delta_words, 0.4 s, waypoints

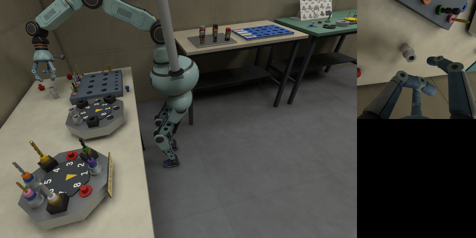R -746 456 950, 5 89 -45, 9 -46 -88, 48, tips 0 28 102, 30 17 146, -30 17 147. Base. Camera 1437, -3 63 77, 100 5 0

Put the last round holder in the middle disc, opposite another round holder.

R left 2 near 8 tipaway 11 tipleft 1 close 9t500447543i496498500m505497500 B500500500
